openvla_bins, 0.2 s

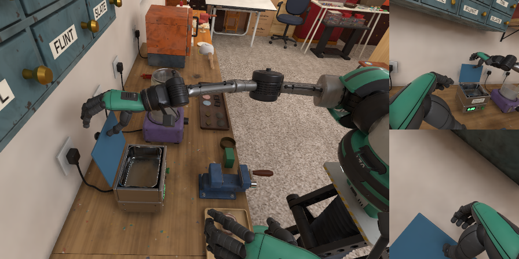R -247 -5 581, -67 62 41, -72 -40 -56, 46, tips 15 17 124, 21 77 125, 4 78 125, -12 78 122, -28 80 109. L 86 162 398, -23 -9 97, 95 18 24, 96, tips 15 12 123, 21 -106 124, 4 -106 125, -13 -107 122, -28 -104 102. Camera 686, 8 -75 -66

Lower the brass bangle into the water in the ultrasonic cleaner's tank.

132 127 127 128 128 128 123 128 128 128 128 128 128 128 128 128 128 128 128 128 128 128 128 128 128 128 128 128 255 128 128 128 128 128 128 128 128 128 128 128 128 128 128 128
